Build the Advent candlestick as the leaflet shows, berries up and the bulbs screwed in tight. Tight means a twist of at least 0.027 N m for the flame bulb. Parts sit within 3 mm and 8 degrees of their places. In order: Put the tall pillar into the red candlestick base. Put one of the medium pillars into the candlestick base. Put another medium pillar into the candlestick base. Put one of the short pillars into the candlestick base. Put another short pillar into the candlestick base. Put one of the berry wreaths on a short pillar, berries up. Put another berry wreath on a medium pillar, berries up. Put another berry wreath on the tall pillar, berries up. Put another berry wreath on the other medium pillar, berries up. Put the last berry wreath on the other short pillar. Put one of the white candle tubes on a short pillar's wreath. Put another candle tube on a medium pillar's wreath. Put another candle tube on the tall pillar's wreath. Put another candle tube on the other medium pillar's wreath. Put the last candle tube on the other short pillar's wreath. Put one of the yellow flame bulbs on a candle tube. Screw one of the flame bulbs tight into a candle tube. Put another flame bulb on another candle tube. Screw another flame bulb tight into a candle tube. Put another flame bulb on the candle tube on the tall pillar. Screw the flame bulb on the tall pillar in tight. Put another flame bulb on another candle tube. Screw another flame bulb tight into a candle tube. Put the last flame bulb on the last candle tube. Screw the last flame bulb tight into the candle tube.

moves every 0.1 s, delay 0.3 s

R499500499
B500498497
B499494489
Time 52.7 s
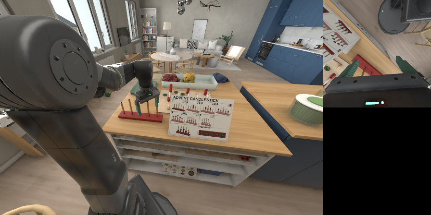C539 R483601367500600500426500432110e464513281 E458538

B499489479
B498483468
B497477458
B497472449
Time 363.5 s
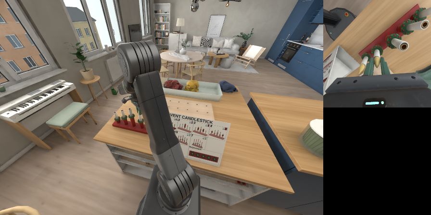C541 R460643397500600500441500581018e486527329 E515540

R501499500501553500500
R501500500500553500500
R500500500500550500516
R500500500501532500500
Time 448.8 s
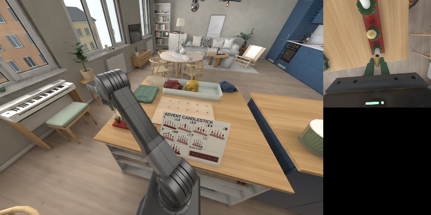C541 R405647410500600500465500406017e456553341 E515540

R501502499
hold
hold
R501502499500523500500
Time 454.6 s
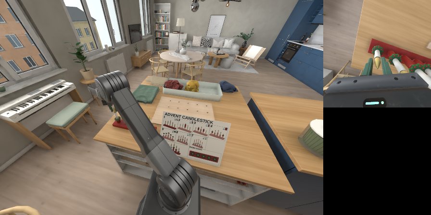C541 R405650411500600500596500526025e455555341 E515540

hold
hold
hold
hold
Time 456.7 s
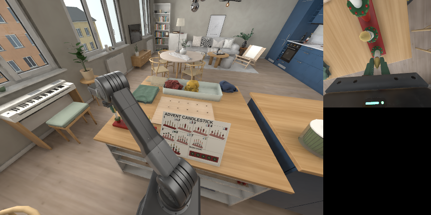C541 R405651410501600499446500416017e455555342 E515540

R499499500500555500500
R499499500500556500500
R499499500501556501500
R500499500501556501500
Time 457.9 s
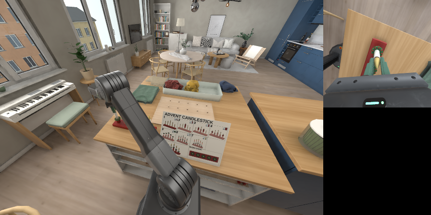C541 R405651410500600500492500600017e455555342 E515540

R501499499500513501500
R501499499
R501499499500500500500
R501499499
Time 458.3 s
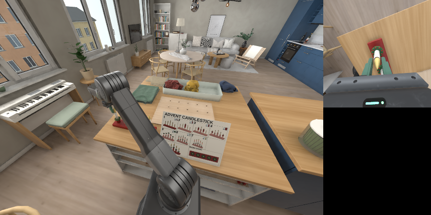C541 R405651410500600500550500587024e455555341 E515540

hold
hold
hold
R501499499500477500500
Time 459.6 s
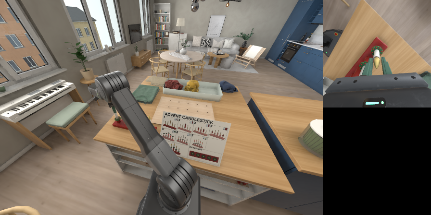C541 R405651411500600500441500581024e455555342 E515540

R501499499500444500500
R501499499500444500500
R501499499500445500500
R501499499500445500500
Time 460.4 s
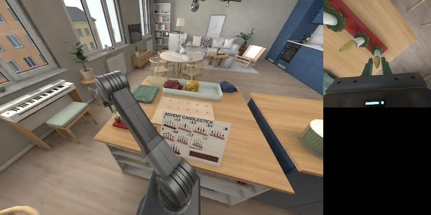C541 R405651410500600500432500427024e455555342 E515540

R500499499500444500500
R500499499500444500500
R501499499501444500500
R501499498501445501500
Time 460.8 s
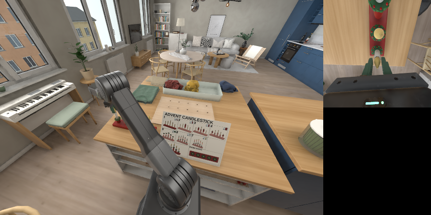C541 R405651411500600499497499400024e455555342 E515540

R501498498500445500500
R501499499500444500500
R500499499500444500500
R500499499500445500500
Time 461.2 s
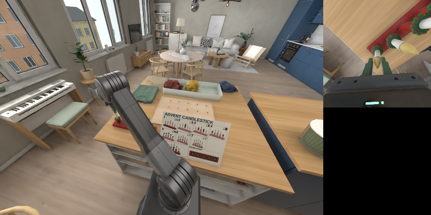C541 R405651410500600500572500431024e455555341 E515540

R501499499500445500500
R501499499500448500491
R501499499500466500500
R501498499500487500500
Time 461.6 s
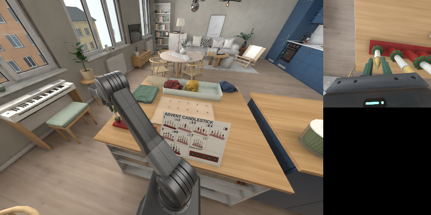C541 R405651410500600500600500506024e455555341 E515540

hold
R500499499
hold
hold
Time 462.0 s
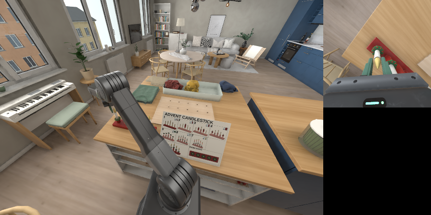C541 R405651410501600500584499554018e455555341 E515540

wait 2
R500499499500523501500
R500498500500546501500
R500499499501555500500
R500499499501556500500
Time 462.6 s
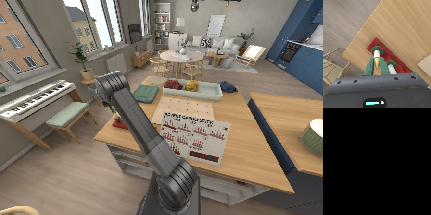C541 R405651410501600500584499554018e455555342 E515540

R500499499500556500500
R500499500500556501500
R500499500501556500500
R500499500501556500500
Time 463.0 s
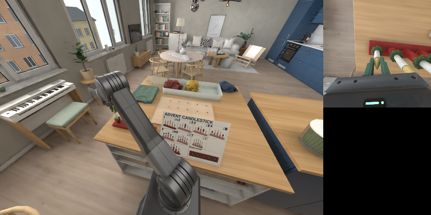C541 R405651410501600500599499483018e455555341 E515540

R499499499500557501500
R499499500500557501500
R499499500500556500497
R499499500501556500500
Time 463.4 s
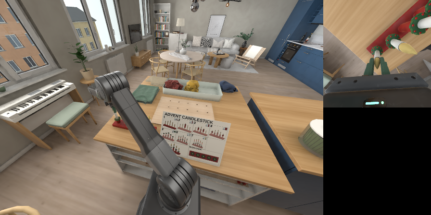C541 R405651411501600500555499416018e455555342 E515540

R499500500501556501500
R500500500501556501500
R500499501500556500500
R500499501500556500500
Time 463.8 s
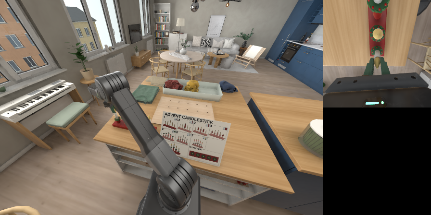C541 R405651410501600499475500403018e454555342 E515540

R500499501501557501500
R500499500501557501500
R500499500501556500500
R500499500501556500500
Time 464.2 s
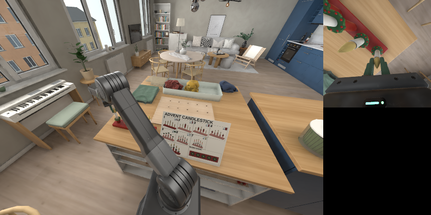C541 R405651410501600499412500453018e455555342 E515540

R500499500501556501500
R500499500501556501500
R500499500500556500500
R500499500500556500500
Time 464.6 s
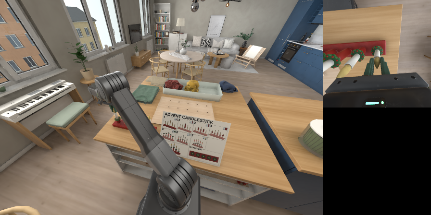C541 R405651410501600500406501533018e455555342 E515540

R500499500501557501500
R500499500501557501500
R500499500501556500500
R500499500501552500507
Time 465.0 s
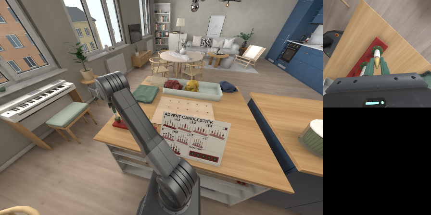C541 R405651410501600499461501592018e455555342 E515540

R500499500501534500500
R500499500500514501500
hold
hold
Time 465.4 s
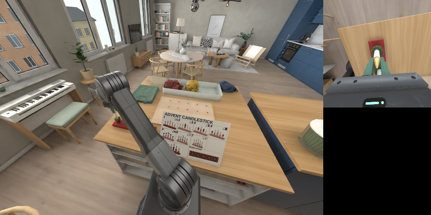C541 R405651410501600500540500592018e455555342 E515540

hold
hold
hold
R501499499500477500500
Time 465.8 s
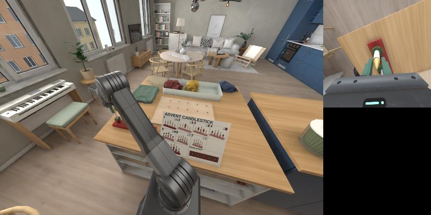C541 R405651410500600500551500586025e455555342 E515540

R501499499500454500500
R501500499501445500500
R501500499501445500500
R501499499500444500500
R500498499500444500500
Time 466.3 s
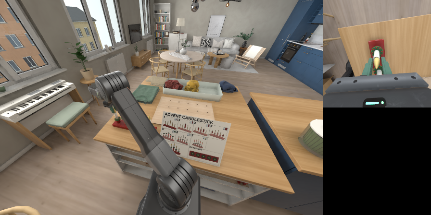C541 R405651410500600500520500598025e455555342 E515540

R500499499500445500500
R501499498500445500500
R501499499500444500500
R501499499500444500500
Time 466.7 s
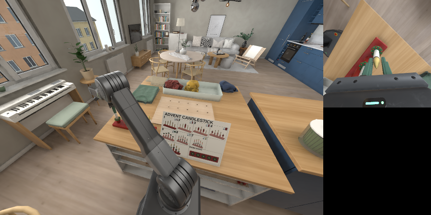C541 R405651410500600500441500581025e455555342 E515540

R501499499500445500500
R501499499500445500500
R501499499500444500500
R501499499500444500500
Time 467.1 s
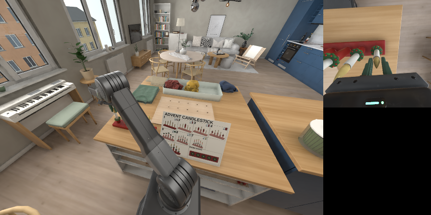C541 R405651410500600500401500511025e455555342 E515540

R501499499500444500500
R501499499500445500500
R501499499500445500500
R501499499500444500500
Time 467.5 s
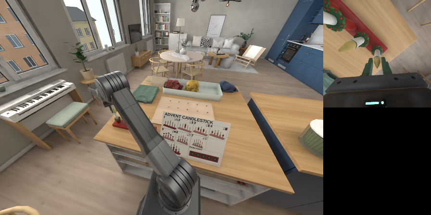C541 R405651410500600500425500434025e455555342 E515540

R501499499501444500500
R501499499501445500500
R500498498500445500500
R500499498500444500500
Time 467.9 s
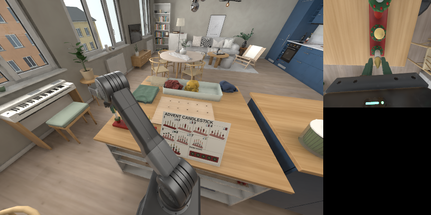C541 R405651411500600499498499400025e455555342 E515540

R500499499500444500500
R501499499500445500500
R501499499500445500500
R501499499500444500500
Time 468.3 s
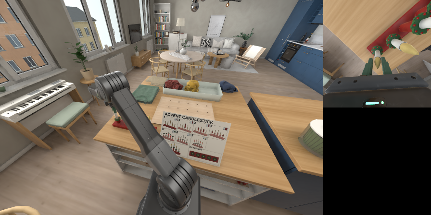C541 R405651410500600500572500431025e455555341 E515540

R501499499500444500500
R501499499500448501491
R501499499500467501500
R501498499500487500500
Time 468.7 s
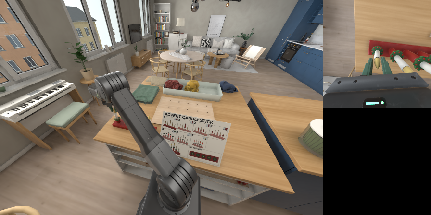C541 R405651410501600500600499506025e455555342 E515540

hold
hold
hold
hold
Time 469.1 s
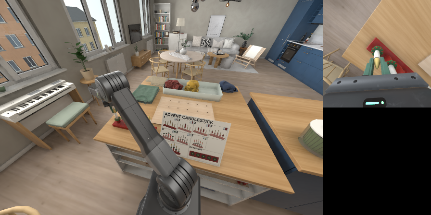C541 R405651410500600500584500554018e455555342 E515540

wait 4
R500498499500523500500
R500498499500546500500
R500498499501555500500
R500498499501556500500
R500498499500556500500
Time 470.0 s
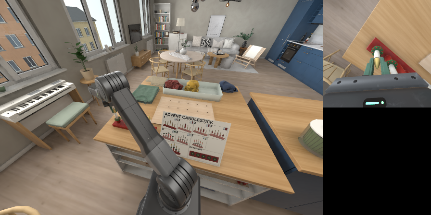C541 R405651410501600499594500533018e455555342 E515540

R500498499500556501500
R500498499501556500500
R500498499501556500500
R500498499500556500500
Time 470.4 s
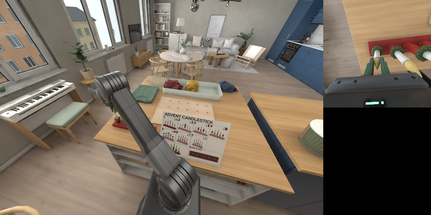C541 R405651410501600499593499463018e455555342 E515540

R499498499500556501500
R499498500500555501500
R499498500501555500497
R499498500501556500500
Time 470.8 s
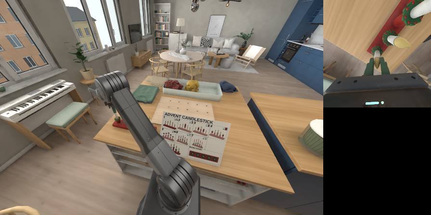C541 R405651410501600500535499406018e455555342 E515540

R499498499501556501500
R500498500501556501500
R500499500500556501500
R500499500500556501500
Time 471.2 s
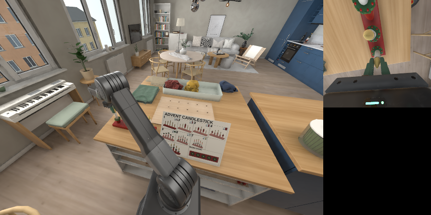C541 R405651410501600500455500411018e455555342 E515540

R500499500500556500500
R500499500501556500500
R499499500501556500500
R499498500501556501500
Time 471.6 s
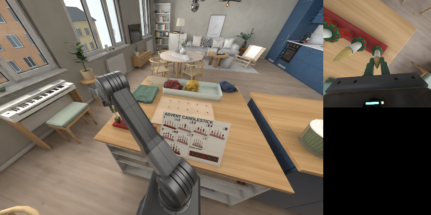C541 R405651410500600500404500473017e455555342 E515540

R499498499500555501500
R499498499500555501500
R499499500501556500500
R500499500501557500500
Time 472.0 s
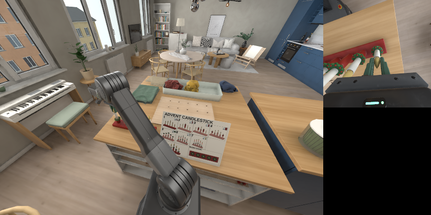C541 R405651410501600500415500553018e455555342 E515540

R499499500501556501507
R500499500501556501500
R500499500500552500516
R501499499500533500500
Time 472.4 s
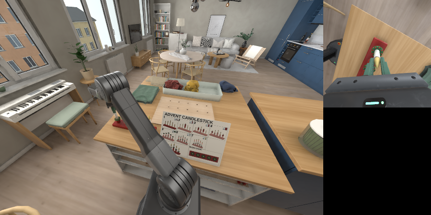C541 R405651410501600500492500600018e455555342 E515540

R502500499500513500500
hold
R501499499
R500499499500500500500
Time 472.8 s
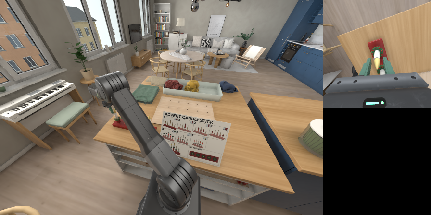C541 R405651410500600500548500588034e455555342 E515540

hold
R501498498
R501492499
R501484499
